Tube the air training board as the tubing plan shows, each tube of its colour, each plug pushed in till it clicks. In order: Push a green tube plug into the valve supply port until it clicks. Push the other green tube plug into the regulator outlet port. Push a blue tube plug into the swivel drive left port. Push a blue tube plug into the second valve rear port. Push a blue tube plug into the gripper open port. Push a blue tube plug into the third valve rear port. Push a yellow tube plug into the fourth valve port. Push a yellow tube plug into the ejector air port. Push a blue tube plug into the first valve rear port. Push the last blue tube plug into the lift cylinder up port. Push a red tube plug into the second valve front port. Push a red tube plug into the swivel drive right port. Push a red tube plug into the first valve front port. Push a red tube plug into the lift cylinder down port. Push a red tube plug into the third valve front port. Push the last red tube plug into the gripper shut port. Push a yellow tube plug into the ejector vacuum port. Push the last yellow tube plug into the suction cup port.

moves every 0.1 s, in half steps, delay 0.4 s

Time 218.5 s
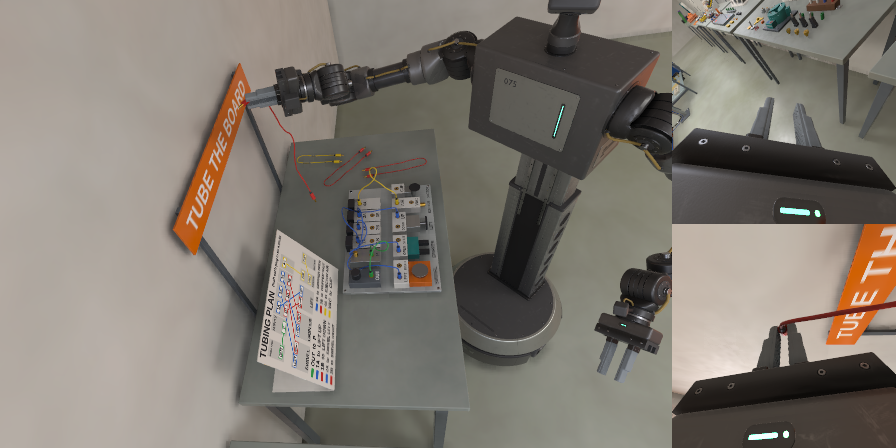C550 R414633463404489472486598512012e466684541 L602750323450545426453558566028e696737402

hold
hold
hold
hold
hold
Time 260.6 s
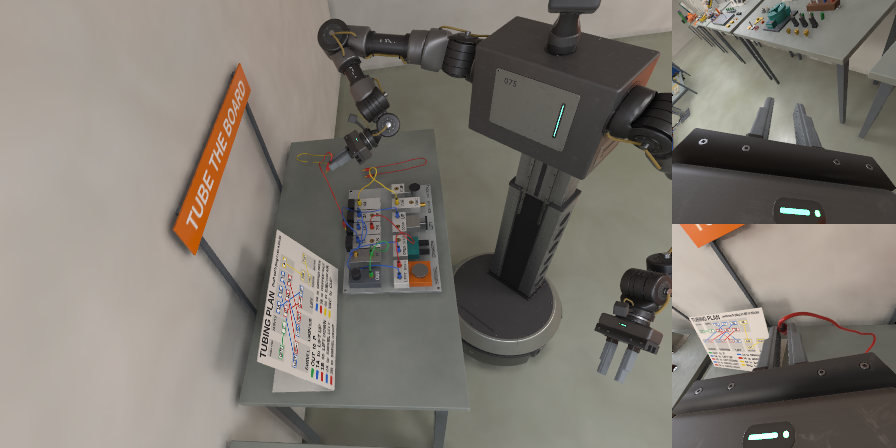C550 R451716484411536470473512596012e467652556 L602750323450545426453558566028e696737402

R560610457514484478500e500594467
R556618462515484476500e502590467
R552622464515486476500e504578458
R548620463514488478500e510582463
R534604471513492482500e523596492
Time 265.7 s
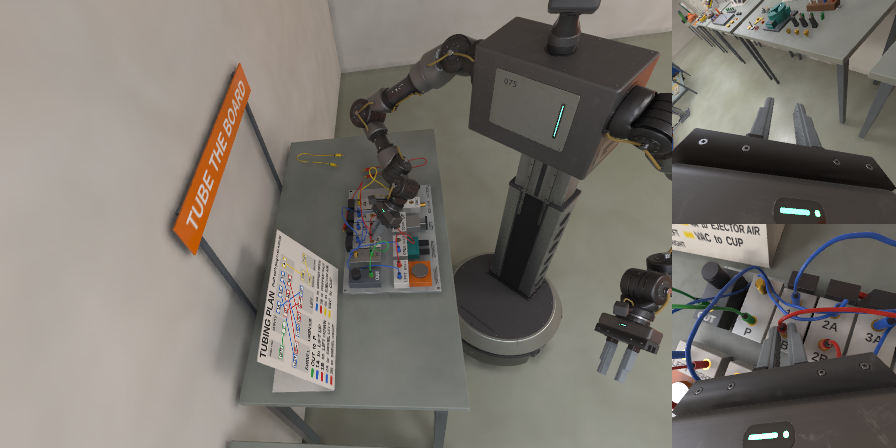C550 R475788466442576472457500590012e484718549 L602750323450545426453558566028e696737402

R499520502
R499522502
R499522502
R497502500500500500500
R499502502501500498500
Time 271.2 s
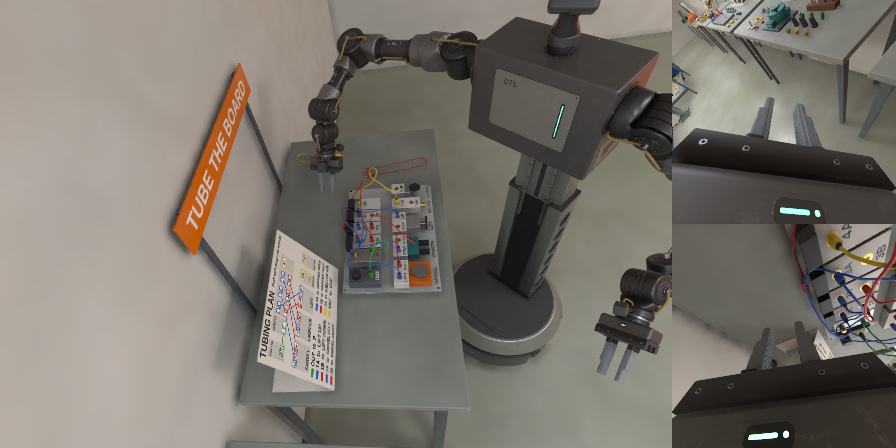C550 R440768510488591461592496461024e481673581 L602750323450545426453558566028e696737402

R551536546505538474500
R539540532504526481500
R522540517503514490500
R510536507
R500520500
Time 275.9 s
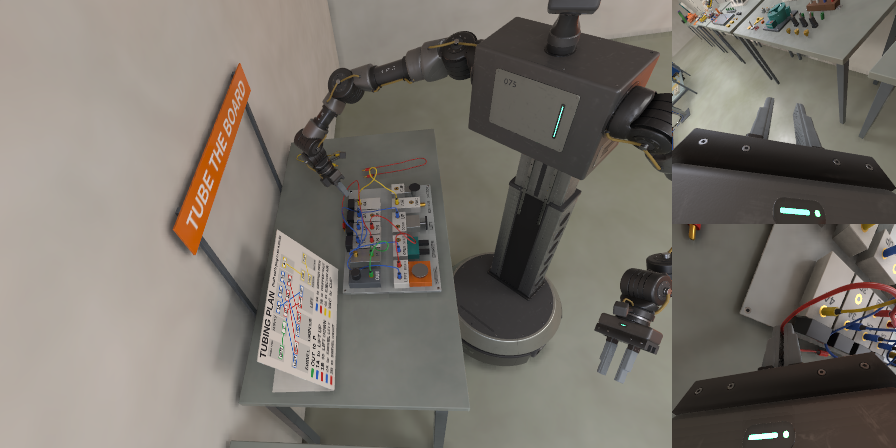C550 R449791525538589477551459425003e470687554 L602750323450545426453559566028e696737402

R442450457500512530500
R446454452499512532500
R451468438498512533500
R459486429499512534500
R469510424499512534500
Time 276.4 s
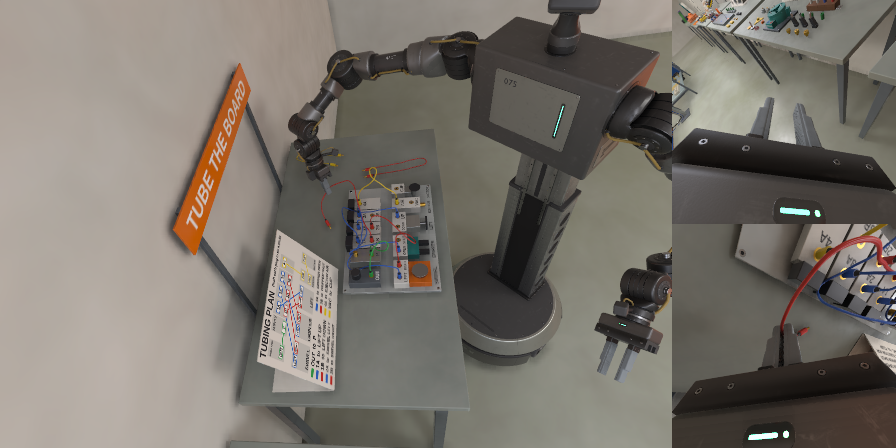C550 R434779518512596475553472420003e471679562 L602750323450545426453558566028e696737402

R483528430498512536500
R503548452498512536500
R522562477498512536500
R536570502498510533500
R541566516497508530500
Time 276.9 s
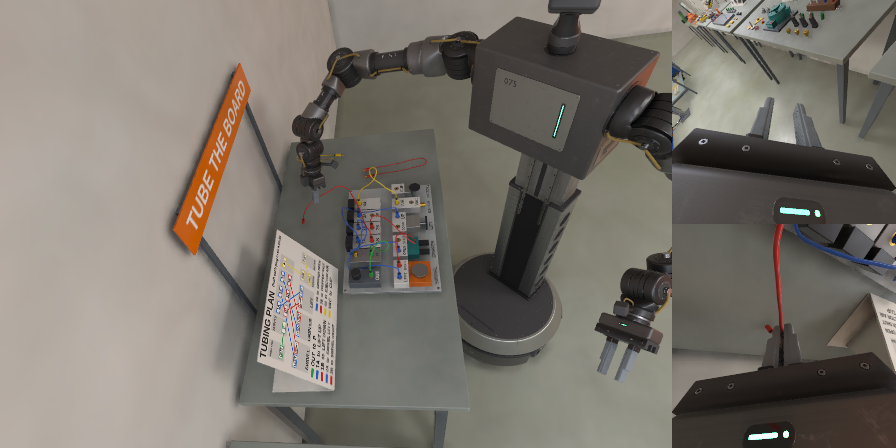C550 R424777501482595475550487415003e470680560 L602750323450545426453558566028e696737402

R536554519498508523500e515530514
R528540513498506516500
R514520505
R505510504500500503500
hold
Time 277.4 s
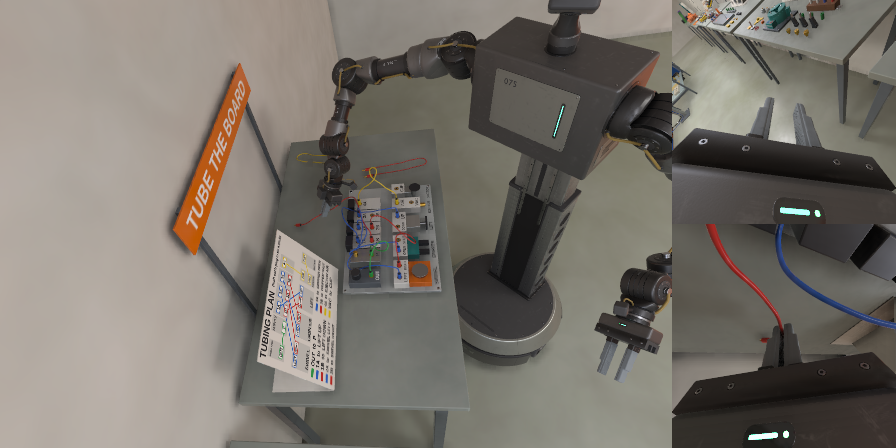C550 R432792500455586477544499410003e474689563 L602750323450545426453558566028e696737402

R500500500
hold
hold
hold
R500500500500500500533
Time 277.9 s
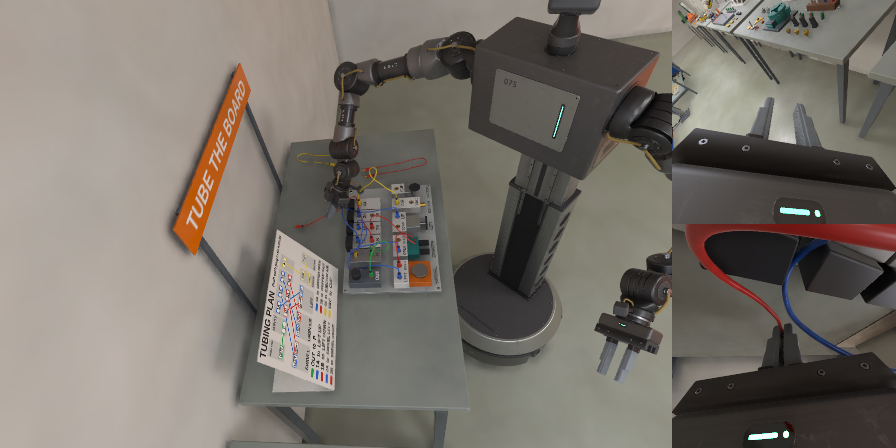C550 R433795501452585477544500410003e475691563 L602750323450545426453558566028e696737402

hold
hold
hold
hold
hold
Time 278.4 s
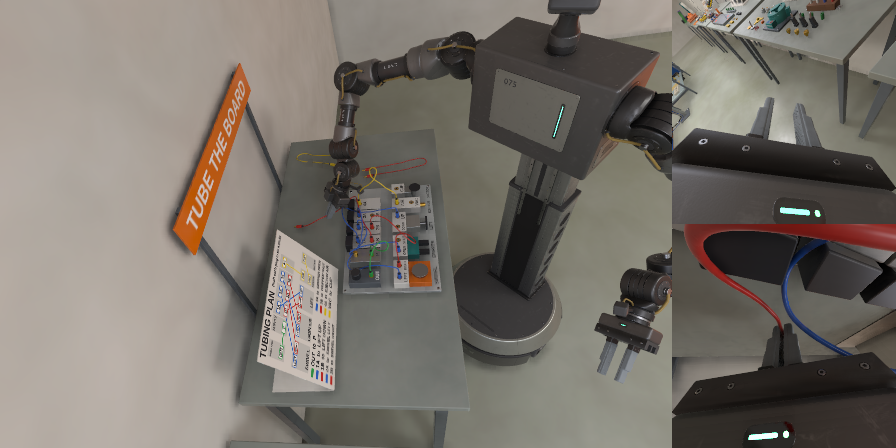C550 R433795501452585477544500410003e475691563 L602750323450545426453558566028e696737402

R500496500
R497480500500502500500
R493466500500506503500
R468472499502524507500
R441490498503544512500
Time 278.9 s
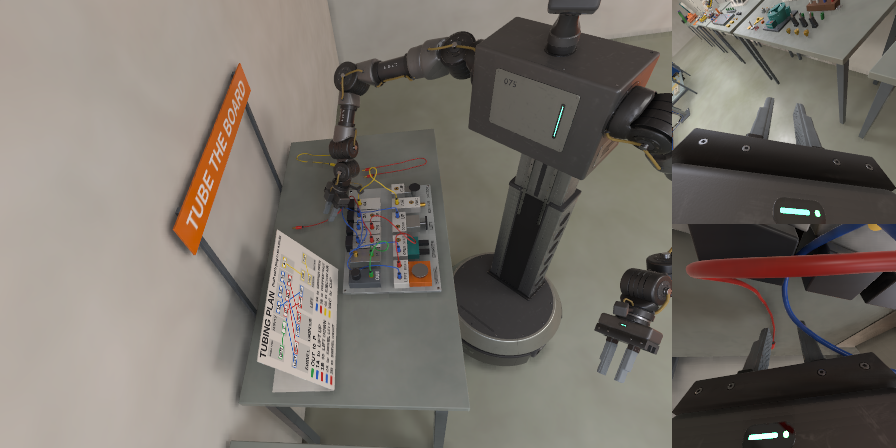C550 R433795501452585477544500410036e475691563 L602750323450545426453558566028e696737402

R419506494502558517500
R412514494503564520500
R413516492502562524500
R420514493501558526500
R435512496499548524500
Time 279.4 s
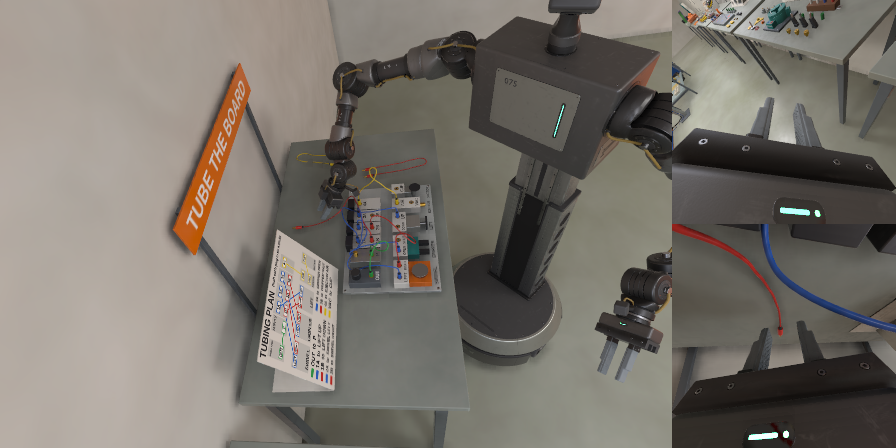C550 R425790501444582488525503403036e473691561 L602750323450545426453558566028e696737402

R445508496499540522500
R458508499498530519500
R470506497499522514500
R484504501500512510500
hold
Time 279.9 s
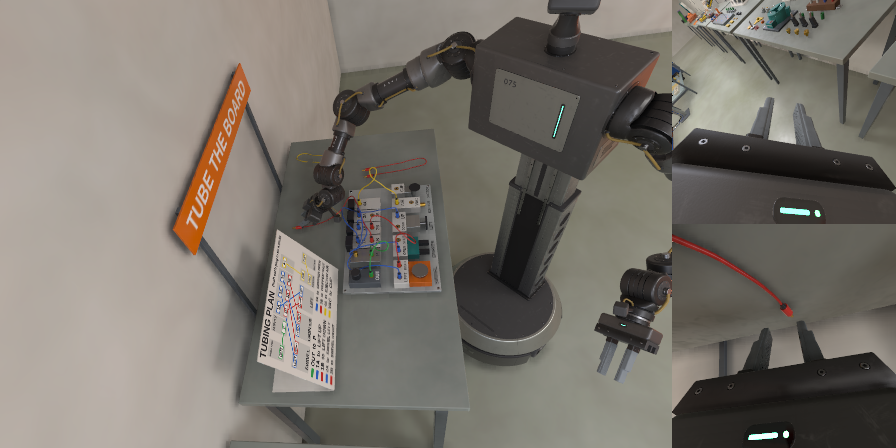C550 R405794500430569521474503403036e472705536 L602750323450545426453558566028e696737402

hold
hold
R500502500501488498492
R498506499500476497500
R498510499498462499500
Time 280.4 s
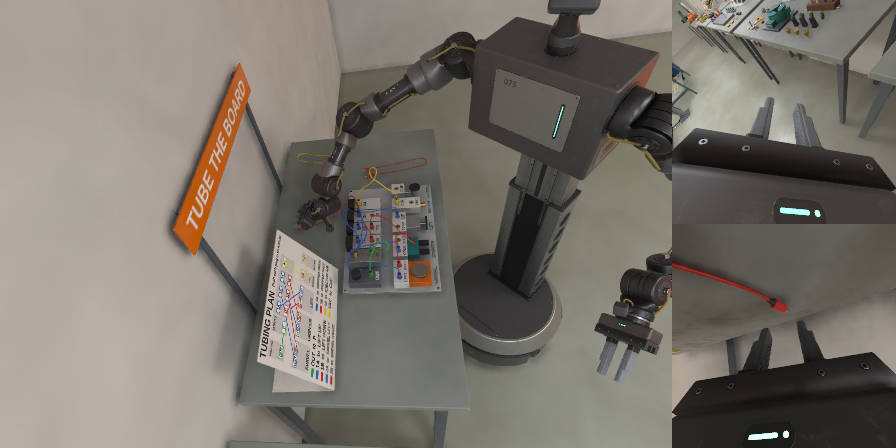C550 R400795500428564528464500407036e473708529 L602750323450545426453558566028e696737402

R501512498498454499500
R504518501500454500500
R503522502500460503500
R502528501500474503500
R500530500
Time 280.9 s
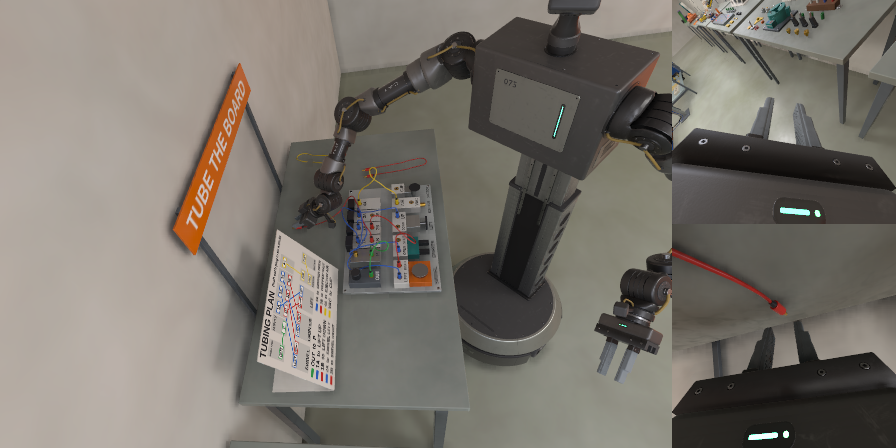C550 R400796499424565511486500401028e472704536 L602750323450545426453558566028e696737402

R500520497
hold
hold
hold
hold
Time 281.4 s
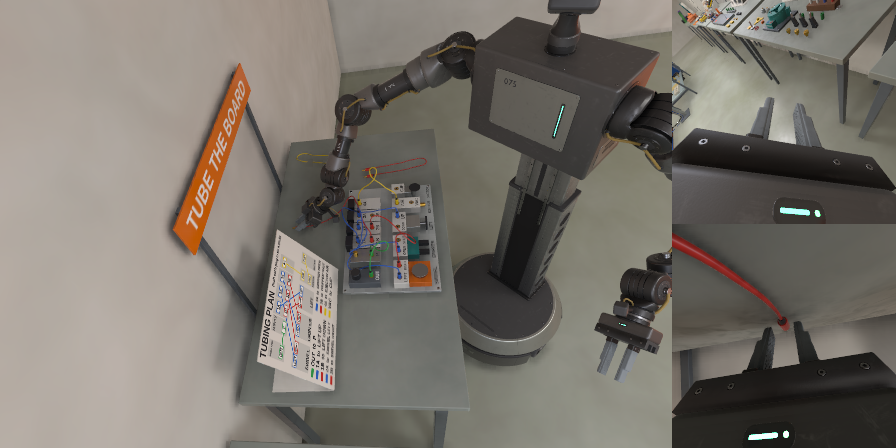C550 R401802499423564497505501400028e473706538 L602750323450545426453558566028e696737402

R503502500500496500500e498496499
R506504499500494500500e497494500
R506502499
hold
hold
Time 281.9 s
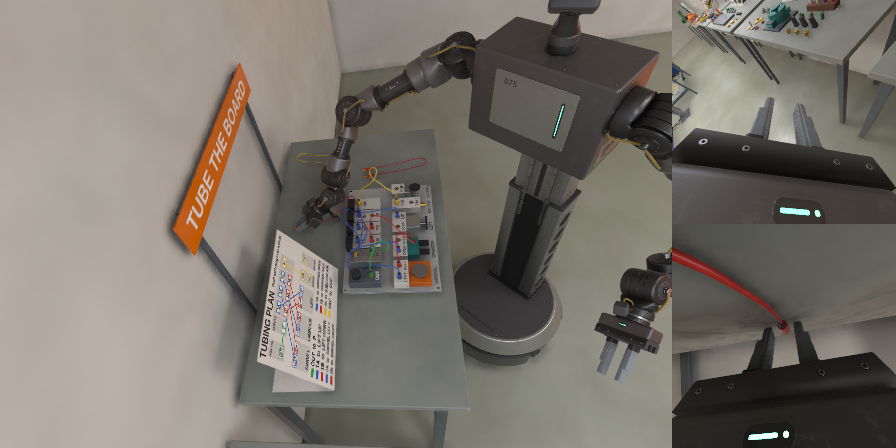C550 R401803500423564496505501400028e473705538 L602750323450545426453558566028e696737402

hold
R500500500500500500472
hold
hold
hold
hold
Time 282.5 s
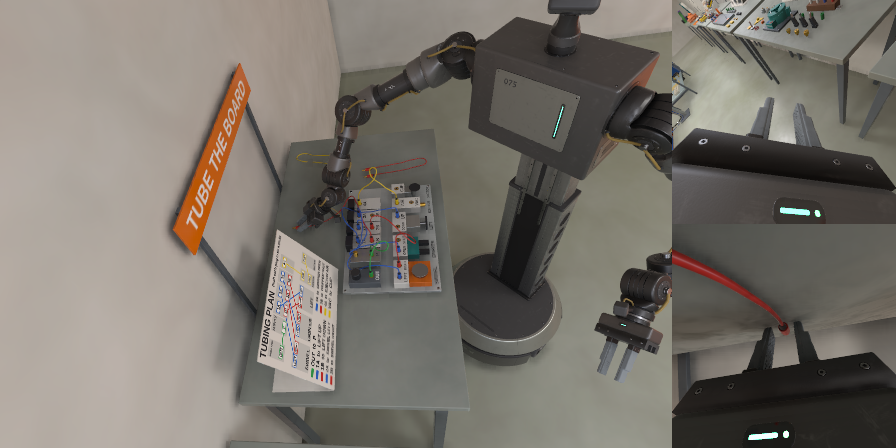C550 R402803500423564495507500400028e472705538 L602750323450545426453558566028e696737402

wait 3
R501478498496502502500
R501452498492508504500
R500416500483518510500
R504394498472530514500
R514372491458536516500
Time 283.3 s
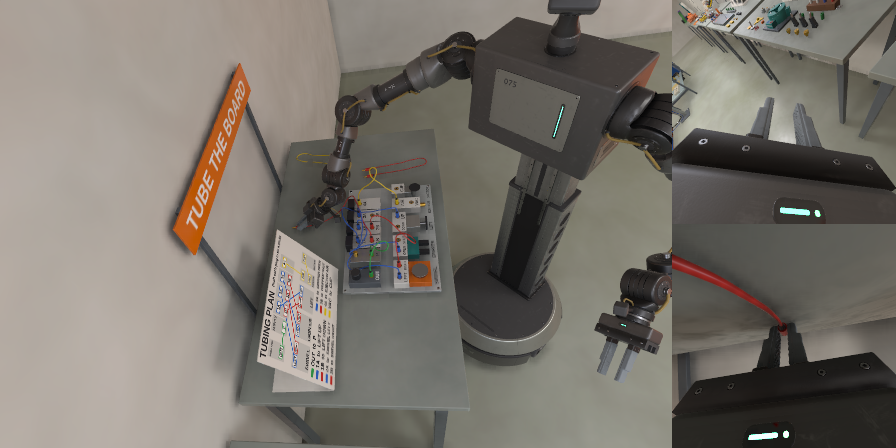C550 R402802499423563495507500400012e472704539 L602750323450545426453558566028e696737402

R529366482450538517500
R542366471444536515500
R549370462439534514500e504468541
R551372459436530512500e503470532
R554376455433528509500e504474525
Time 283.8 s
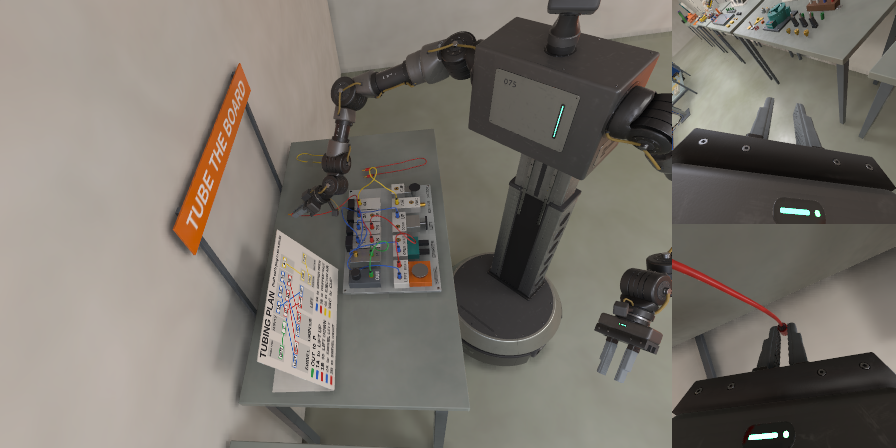C550 R404779498417555498487477403012e471696549 L602750323450545426453559566028e696737402

R559380449429524504500e500478517
R563386443426520502500e493472500
R565390434420518497500e488472489
R568402426414516491500e487476480
R580416417409516481500e486488472
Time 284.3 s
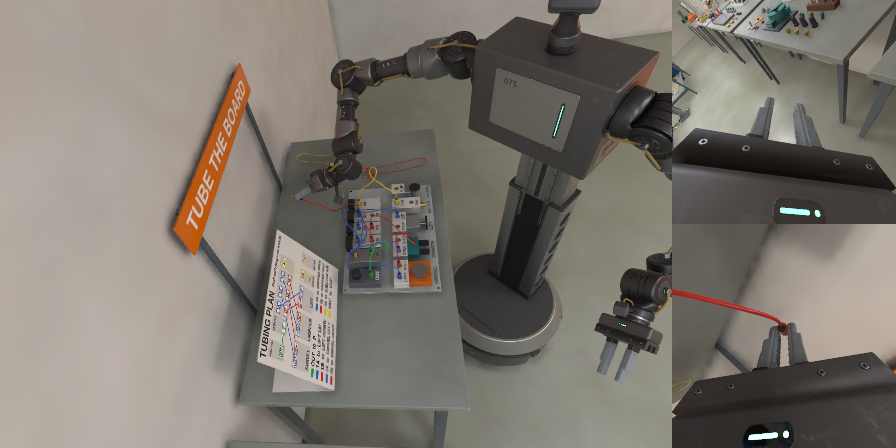C550 R418744487410544494468427440012e472687561 L602750323450545426453558566028e696737402

R595444421410516473500e483496462
R607498441413520462500e488502463
R612548464419524454500e493510470
R615586484428530446500e499530472
R615600494436534442500
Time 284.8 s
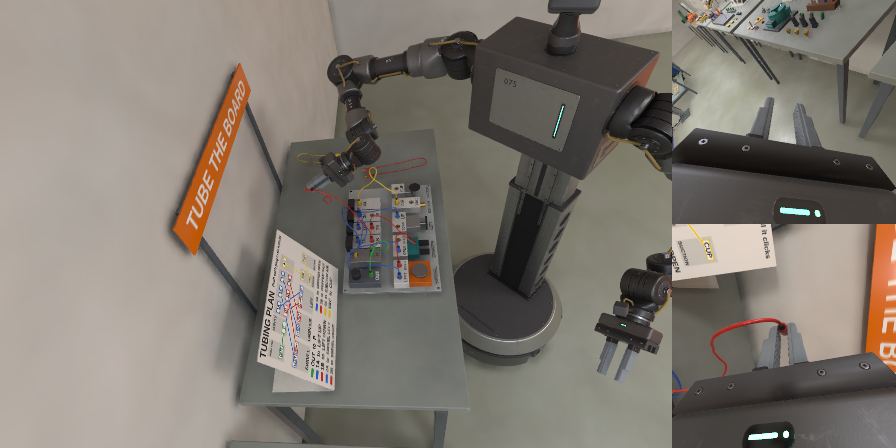C550 R437722470413542476455411508012e469683556 L602750323450545426453558566028e696737402

R609600505443540442500
R608596513448544446500
R607592528456550449500
R607588538463552452500e517556480
R602588547473550460500e520558477
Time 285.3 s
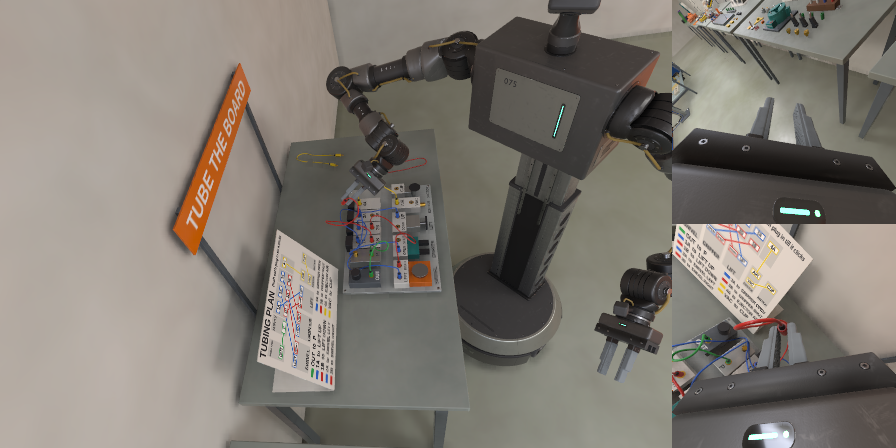C550 R461738464425557467437453562012e468687550 L602750323450545426453558566028e696737402

R593590550481546468500e522558477
R576596542492538481500e524562468
R558598533500530490500e527562460
R536590522506520499500e524552461
R521578516506514502500e521540468
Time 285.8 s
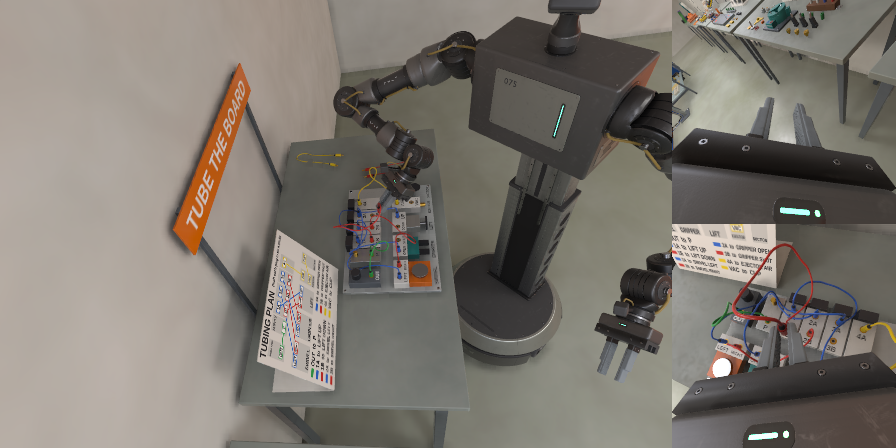C550 R489762473438575475465502594012e473704543 L602750323450545426453558566028e696737402

R510560510
R507544508502502501500
R506524505
hold
hold
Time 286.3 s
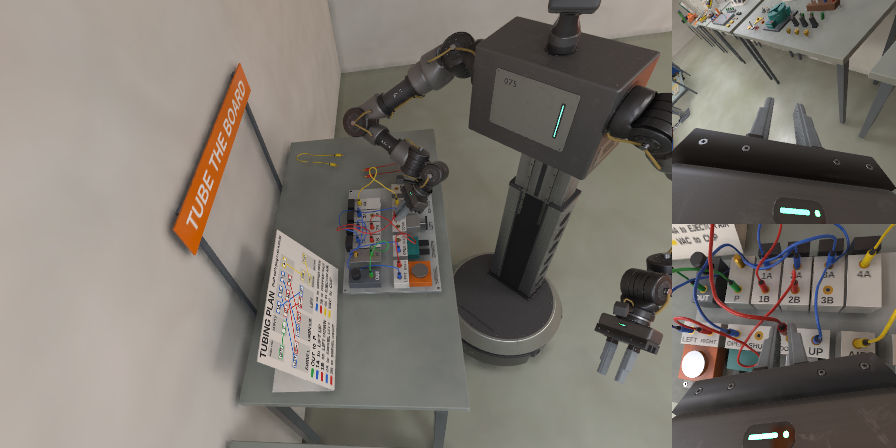C550 R498782478437576487481501598012e478714536 L602750323450545426453558566028e696737402

hold
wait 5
R501500498499500512500
R503500500497500520500
R502498497497500518500
R501500498
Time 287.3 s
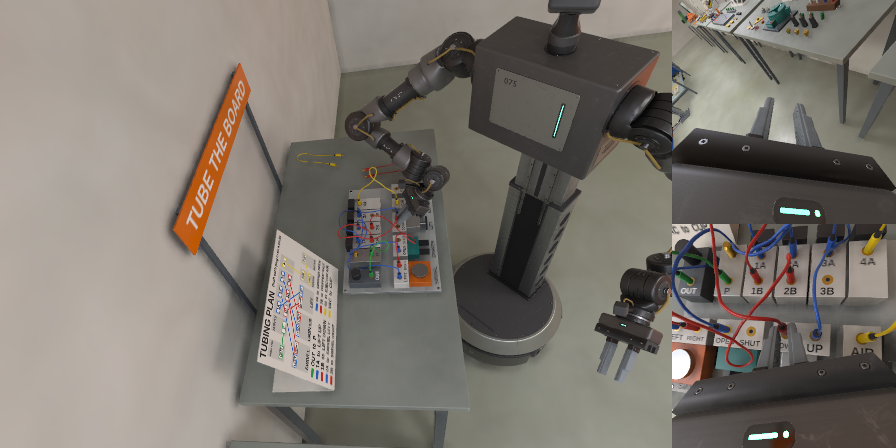C550 R499786479437576487481500598012e479716533 L602750323450545426453558566028e696737402

hold
hold
hold
hold
hold
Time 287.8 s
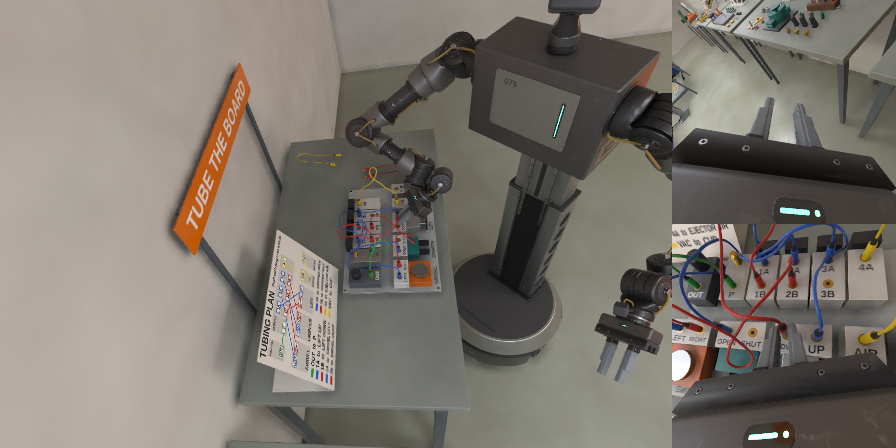C550 R499786479429570487481500598012e479717526 L602750323450545426453558566028e696737402

R500500500
R499504502
R499508502
R499510502
R500510500
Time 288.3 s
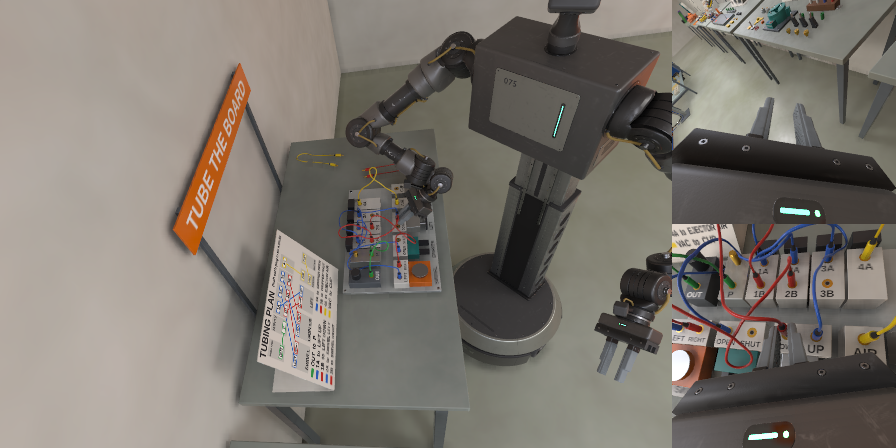C550 R499786479429570486481500598012e479717526 L602750323450545426453558566028e696737402

R500512500
R500514500
R499514502
R499514502
R499514502
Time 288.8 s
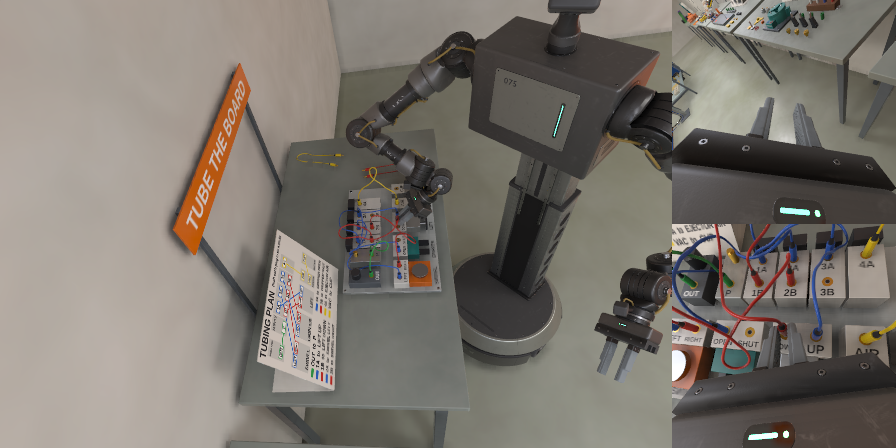C550 R499788479429569486481500598012e479718525 L602750323450545426453558566028e696737402

R499518502
R499520502
R499520502501500498500
R499520502
R497502500501500498500
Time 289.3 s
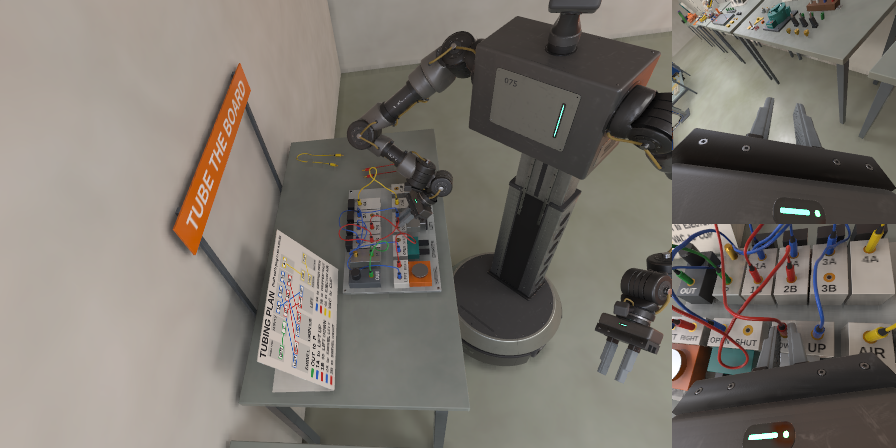C550 R499790479429569486481500598012e480718524 L602750323450545426453558566028e696737402

R499500502
hold
hold
R500502500500500500500
hold
